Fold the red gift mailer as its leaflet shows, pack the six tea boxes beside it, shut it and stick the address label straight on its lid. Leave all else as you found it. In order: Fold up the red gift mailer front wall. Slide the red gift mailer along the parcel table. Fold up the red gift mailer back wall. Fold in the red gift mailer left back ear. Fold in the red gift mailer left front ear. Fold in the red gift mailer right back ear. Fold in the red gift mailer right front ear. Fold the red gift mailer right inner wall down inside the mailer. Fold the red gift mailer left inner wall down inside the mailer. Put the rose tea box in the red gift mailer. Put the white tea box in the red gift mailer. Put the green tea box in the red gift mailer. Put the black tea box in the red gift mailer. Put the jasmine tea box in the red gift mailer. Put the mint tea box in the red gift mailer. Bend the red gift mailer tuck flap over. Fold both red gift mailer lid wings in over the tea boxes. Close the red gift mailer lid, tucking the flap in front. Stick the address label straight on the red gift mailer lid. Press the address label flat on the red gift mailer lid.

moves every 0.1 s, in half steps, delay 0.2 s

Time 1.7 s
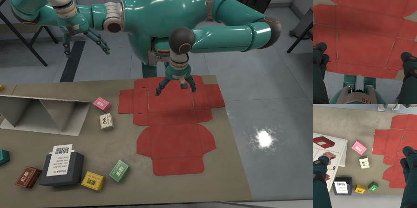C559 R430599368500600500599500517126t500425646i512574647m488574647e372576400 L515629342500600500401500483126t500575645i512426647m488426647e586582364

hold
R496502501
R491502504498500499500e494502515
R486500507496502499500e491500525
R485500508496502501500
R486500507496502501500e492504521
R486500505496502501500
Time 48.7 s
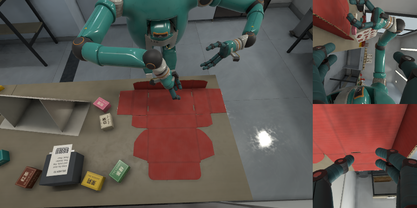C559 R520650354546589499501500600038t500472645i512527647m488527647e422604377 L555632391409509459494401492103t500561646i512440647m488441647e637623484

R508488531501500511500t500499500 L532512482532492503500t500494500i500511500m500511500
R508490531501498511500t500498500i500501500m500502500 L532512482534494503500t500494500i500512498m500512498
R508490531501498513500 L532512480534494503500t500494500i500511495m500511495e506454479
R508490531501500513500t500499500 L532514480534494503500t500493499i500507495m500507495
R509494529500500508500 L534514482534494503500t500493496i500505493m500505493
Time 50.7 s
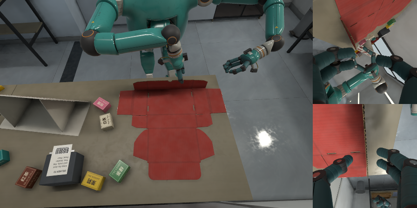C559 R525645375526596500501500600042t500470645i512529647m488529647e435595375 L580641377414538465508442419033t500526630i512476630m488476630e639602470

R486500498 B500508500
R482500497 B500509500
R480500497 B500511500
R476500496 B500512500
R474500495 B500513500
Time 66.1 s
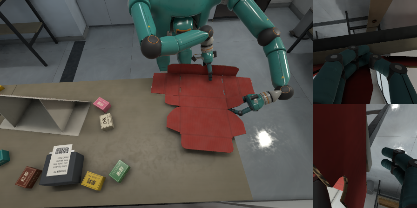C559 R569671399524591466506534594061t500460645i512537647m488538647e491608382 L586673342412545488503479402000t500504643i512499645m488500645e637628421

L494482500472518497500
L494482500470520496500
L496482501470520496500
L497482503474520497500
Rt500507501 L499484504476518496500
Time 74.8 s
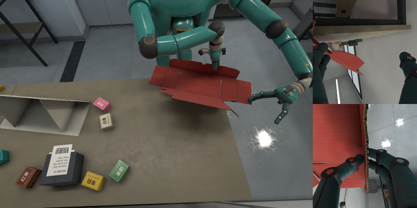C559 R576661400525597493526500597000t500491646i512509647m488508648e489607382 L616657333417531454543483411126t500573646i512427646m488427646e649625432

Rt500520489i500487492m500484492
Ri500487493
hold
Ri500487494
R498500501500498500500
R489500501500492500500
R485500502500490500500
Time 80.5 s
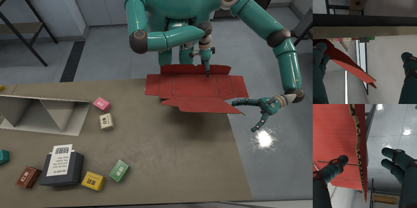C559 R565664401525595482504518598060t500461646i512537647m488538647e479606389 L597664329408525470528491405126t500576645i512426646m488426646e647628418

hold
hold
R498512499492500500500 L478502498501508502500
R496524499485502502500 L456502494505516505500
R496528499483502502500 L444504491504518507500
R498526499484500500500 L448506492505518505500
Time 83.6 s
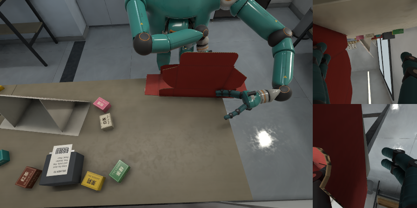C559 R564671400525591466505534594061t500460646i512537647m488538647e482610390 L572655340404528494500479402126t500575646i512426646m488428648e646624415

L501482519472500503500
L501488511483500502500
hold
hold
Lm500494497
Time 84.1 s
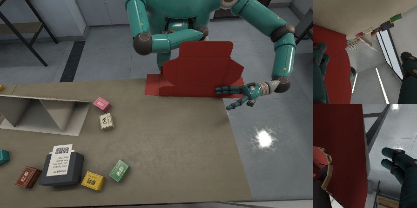C559 R564671400525591466505534594060t500461646i512537647m488538647e482610390 L572650345404524488500456410126t500575646i512426646m488427647e651624422

L501500502500500500500
L500496508491500502500
L498492514483500502500
Rt500506500 L495492517477500500500
L495492517475500501500
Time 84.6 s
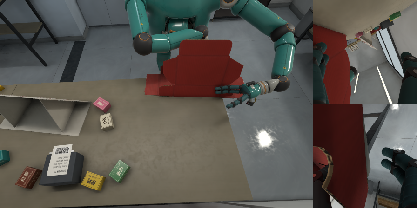C559 R564671400525591466505534594060t500461646i512537647m488538647e482610390 L572649346404523486501451413126t500575646i512426646m488425646e652625423

L497496518479500503500e513502522
L499498518481500501500
L501498519479500501500m500495498
L501498519479500501500
L499498518483500502500m500494498
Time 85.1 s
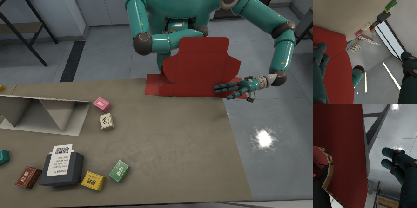C559 R564671400525591466505534594060t500461645i512537647m488538647e482610390 L571647350403519482501433425126t500575646i512426646m488426646e655625429

L499500518485500502500
L499500518485500502500
L499500518487500501500m500492496
L499502520487498501500m500490496
L499502520487498503500m500489495
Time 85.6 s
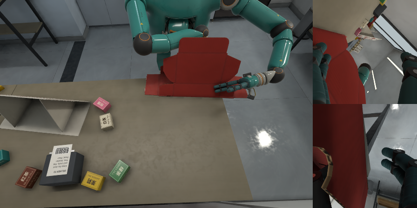C559 R564671400525591466505534594060t500461645i512537647m488538647e482610390 L571645354403515480501422437126t500575646i512426646m488429648e657627434

L499504520487500503500
L499504520489500501500m500488494
L498506516494500500500m500487494
L497506510
Lm500486493
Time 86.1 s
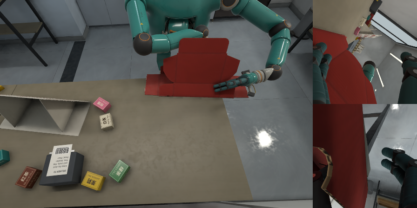C559 R564672400525591466505534594060t500461645i512537647m488538647e482610390 L572644358403511478502414450126t500575646i512426646m488430648e658630439

Lm500485493
hold
L499508510499498502500m500485493
L498510514495500503500m500485493
L496512515493500502500m500484492
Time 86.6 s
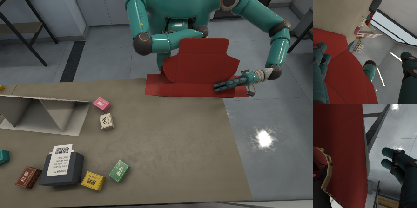C559 R564672400525591466505534594060t500461645i512537647m488538647e482610390 L572644358403511477502412452126t500575646i512426646m488428647e658630439

L496512515494500500500
Rt500507501 L495512517494500500500
L495512517493498502500m500483492
Lm500482491
L495514509501500502500
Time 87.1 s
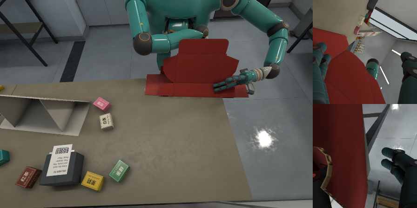C559 R564671400525591466505534594060t500461645i512537647m488538647e482610390 L571644361403508477502408460126t500575646i512426646m488429648e659632442

Lm500481490
Lm500480490
L497514505506500502500
L498512493518500503500m500479490
L497512481531500502500
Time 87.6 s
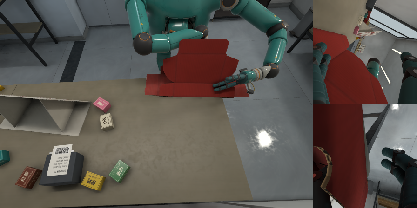C559 R564671400525591466505534594060t500461646i512537647m488538647e482610390 L571644361403508477502408462126t500575646i512426646m488429648e658633443

L499510475535500501500m500480489
L499510473535502499500m500482490
L501510473532502498500m500484491
Rt500506500 L502512476529500500500m500486492
L504514476530500498500m500488493
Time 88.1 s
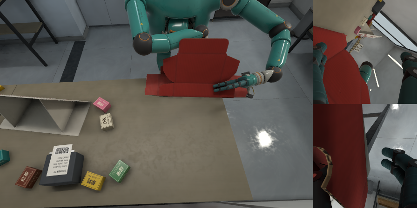C559 R564671400525591466505534594060t500461646i512537647m488538647e482610390 L571645355403513480502420440126t500575646i512426646m488421645e657630436

L504514476528500497500m500490494
L504514476528500497500m500493496
Rt500506500 L504514478528500497500m500495497
L503518474532500496500m500497499
L502522469538502498500m500499500
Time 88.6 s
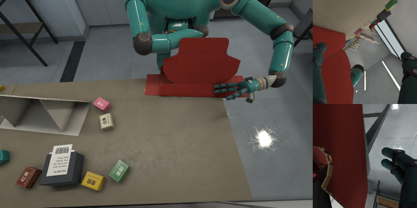C559 R564671400525591466505534594060t500461646i512537647m488538647e482610390 L571647349403518484501438422126t500575646i512426646m488417642e654627428

L503522468540502498500m500502501
L503522468538500496500m500504502
Rt500506500 L503522474534500497500m500505502
L503522480530500498500m500506502
L503522482527500499500m500506502
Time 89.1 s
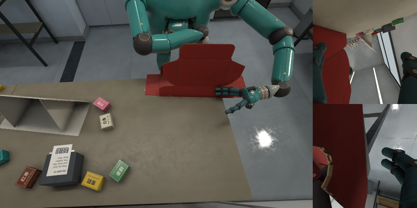C559 R564671400525591466505534594060t500461646i512537647m488538647e482610390 L571653342403525492500468405126t500575646i512426646m488419644e648625418

L503522482527498499500m500504502
L503522482528498497500
L503520482526500497500
L507516481
L512514480504500499500
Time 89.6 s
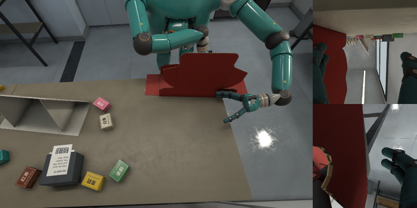C559 R564671400525591466505534594060t500461645i512537647m488538647e482610390 L572658338404527499500494400126t500575646i512426646m488425646e641626411

L515512481
L512510485
L507506489
hold
hold
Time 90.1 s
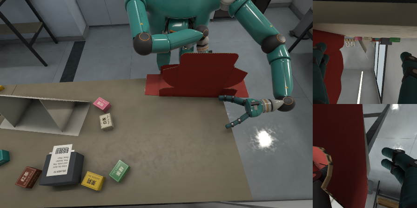C559 R564671400525591466505534594060t500461645i512537647m488538647e482610390 L575661333404528500500499400126t500575646i512426646m488426647e635626406

hold
Rt500505500
L503504497
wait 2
Rt500506500
hold
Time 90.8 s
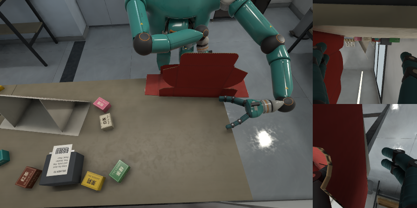C559 R564672400525591466505534594060t500461645i512537647m488538647e482610390 L575661333404528500500498400126t500575646i512426646m488426647e635627405

hold
R494498498509502506500 L519502497501502498500
R486482496509504513500 L538504498500502494500
R460480495507504514500e483472493 L544502499501502490500
R430490500503504513500t500497501 L543500503501502490500
R415498502503504513500t500495501 L541502503501502490500
R418502503503504513500t500495500 L541504503500502492500
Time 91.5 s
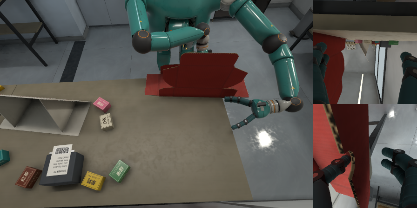C559 R558669400516593468505531595055t500466645i512537647m488538647e481606390 L583662333406533501498499400126t500575646i512426646m488426647e635625405

R452508502 L529502508501502490500
R485516500 L517502513501504488500
R498520499 L510502515501504488500
R500518500 L508500517501504490500
R500512500 L509502529
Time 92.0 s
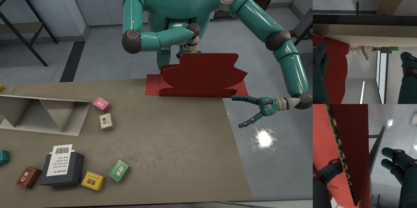C559 R544670400509595469505531595060t500461646i512537647m488538647e471605389 L590662334409541503496499400126t500575646i512426646m488426647e637621405

L507504543501500498500
L500504552e551484549
Rt500502501 L490502553
L478504552
L467504547
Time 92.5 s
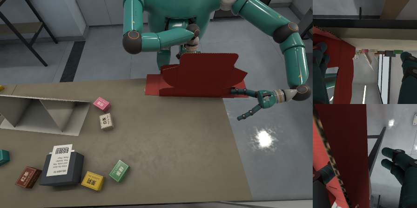C559 R544672400509594467505532595061t500460645i512537647m488538647e471606389 L592663344411545504495500400126t500575646i512426646m488427647e647618414

L457502536m500497499
L450502526
L449502513
Rt500502501 L451502503m500498499
L458500495
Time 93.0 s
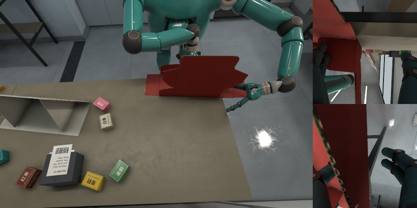C559 R544671400509594467505533594061t500460645i512537647m488538647e471606389 L581663356411545505495500400126t500575646i512426646m488426647e654615421

Rt500503501 L467500491
Rt500503500 L474500489
L480500488m500501500
L489500493m500502500
L497500497m500503501
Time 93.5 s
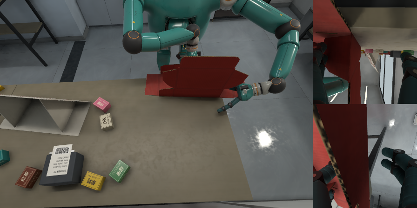C559 R544671400509594467505533594060t500460646i512537647m488538647e472606389 L571663354411545505494500400126t500575646i512426646m488424646e651617418

hold
hold
L531502506m500503501
Rt500503500 L565502513
L586498511m500503501
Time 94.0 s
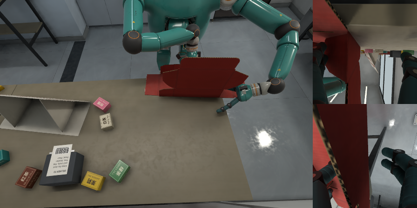C559 R544671400509594467505533594060t500461646i512537647m488538647e471606389 L571663354411545505494500400126t500575646i512426646m488425646e650617418

L585496506m500501501
L555496503
L518500501m500499500
hold
hold
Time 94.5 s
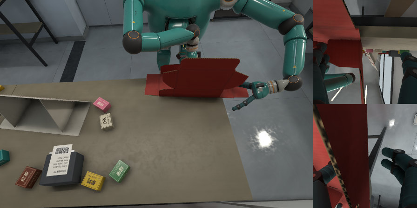C559 R544671400509594467505533594060t500461645i512537647m488538647e471606389 L589662357411545504495500400126t500575646i512426646m488427647e656614424

hold
hold
hold
L498500499
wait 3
Rt500504501 L524502513
L545502525
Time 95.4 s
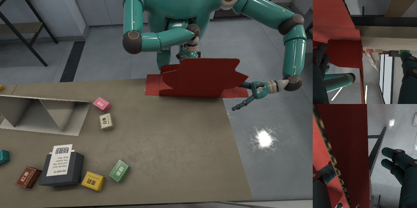C559 R544671400509594467505533594060t500461645i512537647m488538647e471606389 L589662357411545505495500400126t500575646i512426646m488426647e655614424

L556500530
L553500533
L540500552e524464540
Rt500503500 L524502573
L515502583
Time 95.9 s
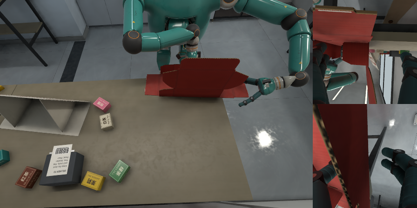C559 R544671400509594467505533594060t500461646i512537647m488538647e471606389 L600662363411545504495500400126t500575646i512426646m488426647e660611430

L510500579
L490500561
L466502541
Rt500504500 L458504518
L461502500
